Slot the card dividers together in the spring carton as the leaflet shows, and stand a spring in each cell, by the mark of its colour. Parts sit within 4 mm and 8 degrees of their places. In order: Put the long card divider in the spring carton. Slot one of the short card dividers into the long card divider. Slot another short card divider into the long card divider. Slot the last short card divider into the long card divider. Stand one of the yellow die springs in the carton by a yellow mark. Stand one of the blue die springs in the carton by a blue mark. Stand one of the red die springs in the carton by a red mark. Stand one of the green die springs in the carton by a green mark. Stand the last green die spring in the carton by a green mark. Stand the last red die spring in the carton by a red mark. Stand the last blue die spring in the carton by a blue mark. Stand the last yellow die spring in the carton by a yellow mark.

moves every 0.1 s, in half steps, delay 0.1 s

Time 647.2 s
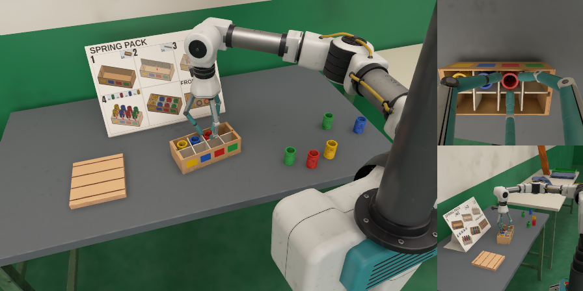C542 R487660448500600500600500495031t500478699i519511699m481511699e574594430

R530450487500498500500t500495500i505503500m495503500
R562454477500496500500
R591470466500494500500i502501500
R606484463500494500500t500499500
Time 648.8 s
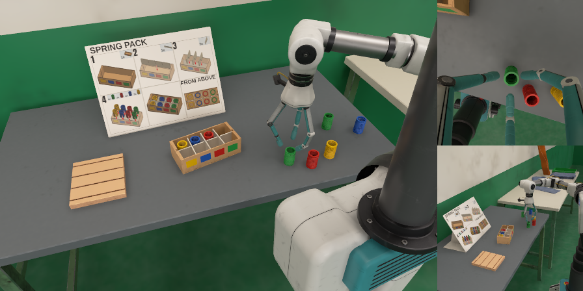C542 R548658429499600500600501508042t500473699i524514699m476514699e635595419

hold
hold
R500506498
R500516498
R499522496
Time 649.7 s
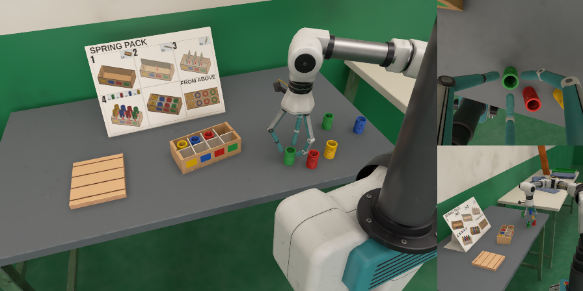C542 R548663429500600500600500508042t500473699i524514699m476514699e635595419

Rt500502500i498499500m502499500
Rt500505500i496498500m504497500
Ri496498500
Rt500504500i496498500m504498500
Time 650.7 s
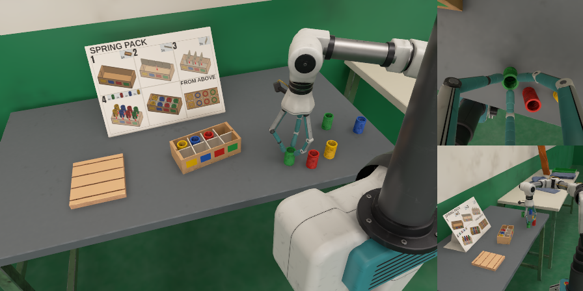C542 R548663429500600500600500508027t500480700i517510700m483510700e636595419

Rt500507498i491495497m509494497
Rt500505499i493496498m508496498
Rt500505498i492495497m509495497
Rt500506498i490494497m510494497
Rt500508498i489494496m512493496
Rt500509497i487493495m513493495
R497498497
R497482497
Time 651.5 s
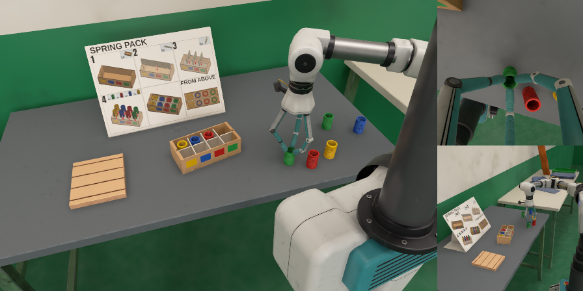C542 R548662429500600500600500508018t500485698i514508698m486508698e635595419

R498460499
R494428499502498500500
R486408503
R459412516500496500500
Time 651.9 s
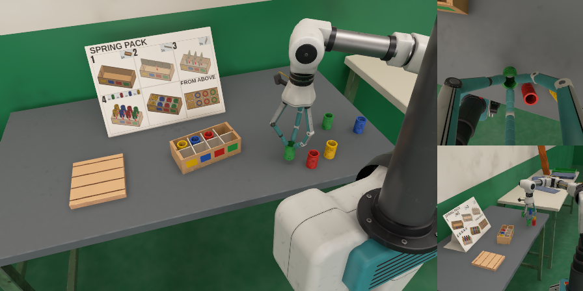C542 R547652429500600500600500509018t500485698i514508698m486508698e634592420

R429432531500494500500
R405460543500494500500
R395482549500492498500
R391492550500492500500
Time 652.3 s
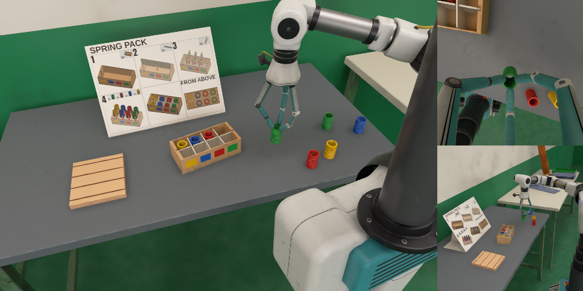C542 R532644436500600499599500512018t500485698i514508698m486508698e618588427

R389496551502492500500e397490526
R391498550502492501500e396488520
R391498550502492501500
R396498549502492501500
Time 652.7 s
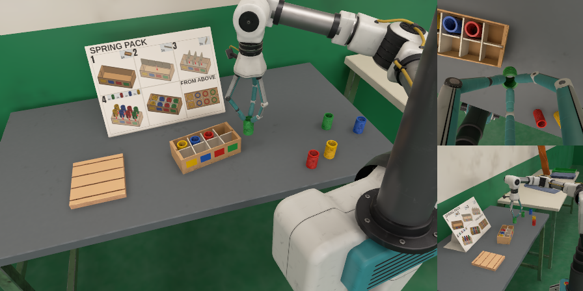C542 R512644446501600499598500517018t500485698i514508698m486508698e598586431

R406500545502492501500
R428506533
R451510520
R475508508502498501500
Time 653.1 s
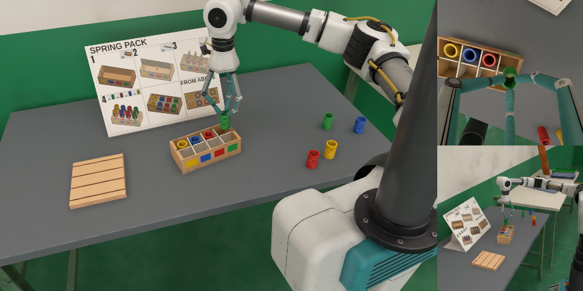C542 R498645453500600499598500521018t500485698i514508698m486508698e583586431

hold
hold
hold
R501500498
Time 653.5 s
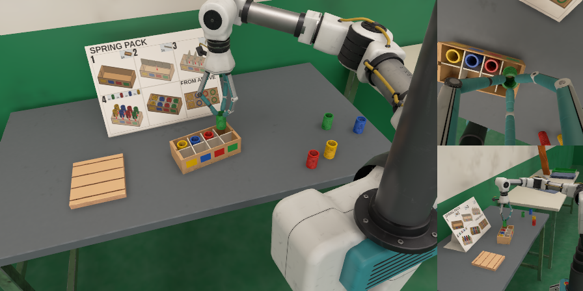C542 R497645453500600500598500522018t500485698i514508698m486508698e582586431

R501506498
R500514498
R500520498
R500530498
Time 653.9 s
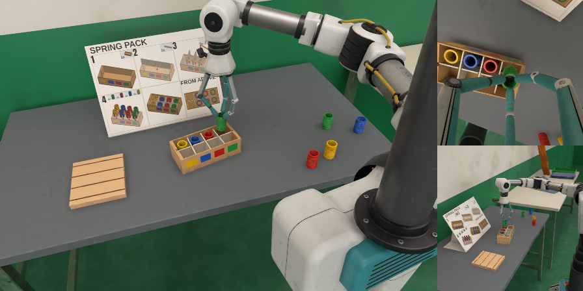C542 R497648454500600500598500522018t500485698i514508698m486508698e583587431

R500538498
R499542496
R499544496
R499536496
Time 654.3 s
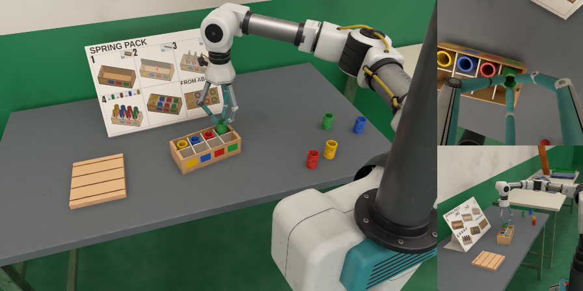C542 R497656454500600500598500522018t500485698i514508698m486508698e583591431

R500528498
R500520498
R500512498
R499506496
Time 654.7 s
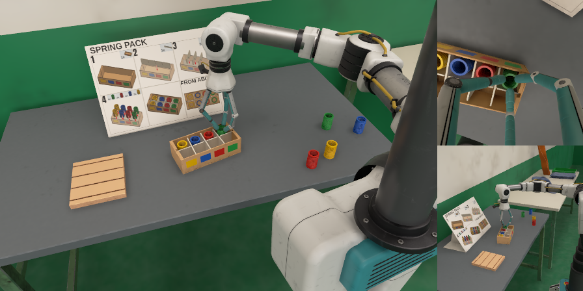C542 R497660454500600500598500522018t500485698i514508698m486508698e584594431

hold
Rt500505498i491495497m509495497
R498498499t500499500i499500499m501499499
Rt500494501i504503501m496503501
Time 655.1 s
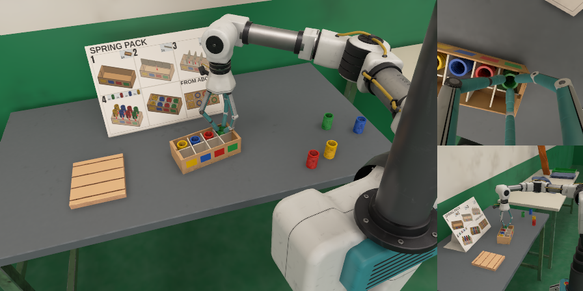C542 R497661454500600500598500522019t500484698i514508698m486508698e584594431

Rt500494502i505503501m495503501
Rm495503501
hold
Ri503502501
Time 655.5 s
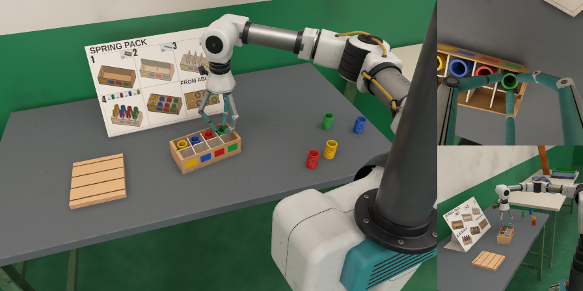C542 R497661454500600500598500522029t500478700i517509699m481511699e583594431

hold
Ri504503501
hold
Ri504503502
R501496498i504503502
R501478498
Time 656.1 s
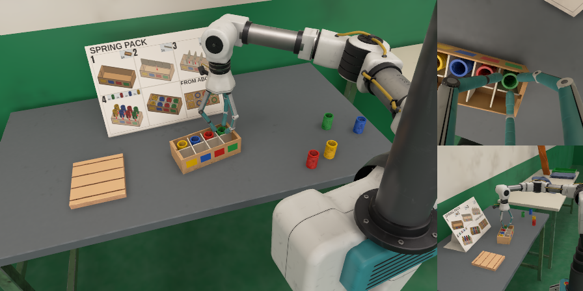C542 R497661454500600500598500522029t500478700i517510699m481511699e583594431

R508460500t500498499i507505501m498501500
R536450504500498500500t500494499i509506500m495503500
R570456508500494500500t500495500i504502499
R600472515500492500500i500499499
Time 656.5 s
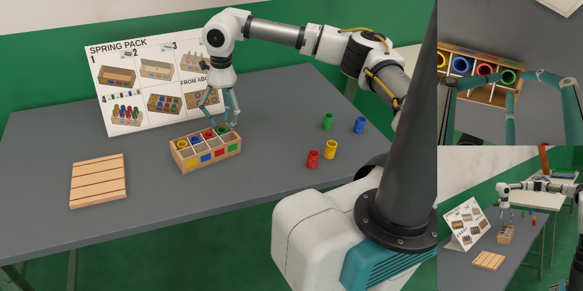C542 R501655454500600500597500522041t500474699i526515700m478513699e589591431

R615486518500490500500
R624494520500490498500i498499500
R624498520500490498500
R623498518500490498500
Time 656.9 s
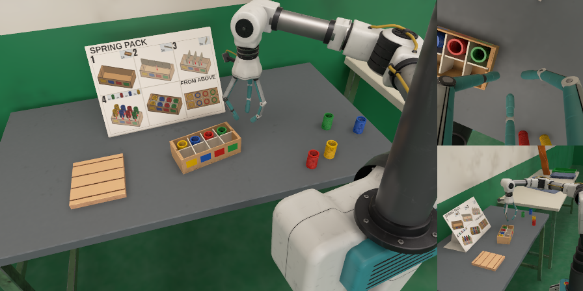C542 R522652458500600501596500528042t500473700i524514700m476514699e608591429

R623500518500488500500
R623500518500488500500
R624500520500490498500
R622498519500490498500
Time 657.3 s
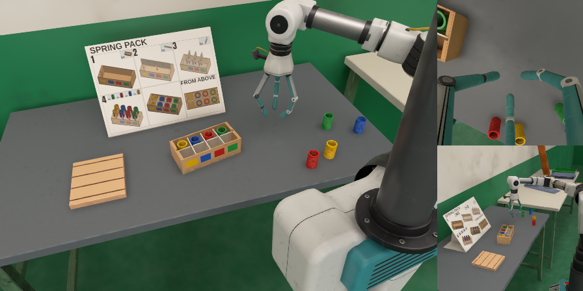C542 R544653462499600501594500535042t500473700i524514700m476514699e627591423

R622498519500490498500
R623498518500490500500
R623502518500490500500
R618508520500490500500e569496453
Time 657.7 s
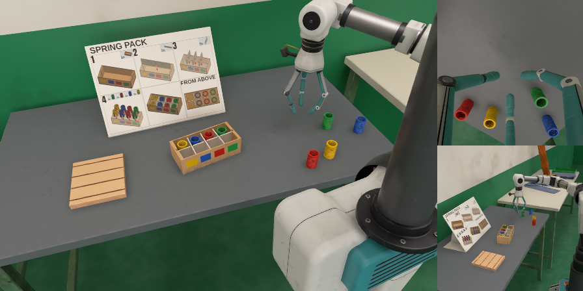C542 R567653466499600501591500541042t500473700i524514700m476514699e642592415

R605514516500490498500
R576520511
R549522507500496498500
R523518503
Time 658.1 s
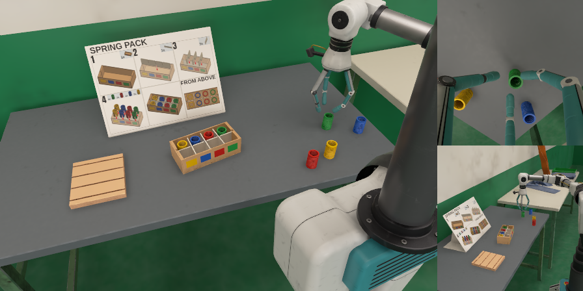C542 R584656470500600500589500545042t500473700i524514700m476514699e650592409

hold
R499500496
hold
hold
